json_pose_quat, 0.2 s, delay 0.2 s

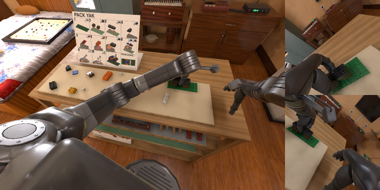R 501 -139 111, 0 0 -100, 97 24 0, 96, tips 15 -12 123, 21 106 124, 4 106 125, -13 107 122, -28 104 102. L 577 75 57, 2 1 -100, -97 -26 -2, 26, tips 13 -26 124, 23 -66 125, 6 -67 125, -10 -43 56, -22 -42 51. Base. Head 28 50. Camera 96 35 532, 51 30 -81, 47 -88 -4
{"right": {"position": [0.501, -0.139, 0.111], "rotation": [0.001, 0.616, 0.788, 0.001], "gripper": 0.096, "thumb": [0.015, -0.012, 0.123], "index": [0.021, 0.106, 0.124], "middle": [0.004, 0.106, 0.125], "ring": [-0.013, 0.107, 0.122], "little": [-0.028, 0.104, 0.102]}, "left": {"position": [0.577, 0.075, 0.057], "rotation": [0.009, -0.794, 0.608, -0.003], "gripper": 0.026, "thumb": [0.013, -0.026, 0.124], "index": [0.023, -0.066, 0.125], "middle": [0.006, -0.067, 0.125], "ring": [-0.010, -0.043, 0.056], "little": [-0.022, -0.042, 0.051]}, "base": [0.000, 0.000, 0.000], "head": [0.487, 0.871]}

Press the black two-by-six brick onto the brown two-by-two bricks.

{"right": {"rotation": [0.001, 0.616, 0.788, 0.000]}, "left": {"position": [0.577, 0.074, 0.058], "rotation": [0.009, -0.796, 0.605, -0.001], "gripper": 0.011, "thumb": [0.017, -0.053, 0.114], "index": [0.022, -0.053, 0.121], "middle": [0.005, -0.053, 0.120], "ring": [-0.010, -0.042, 0.056], "little": [-0.021, -0.042, 0.051]}}
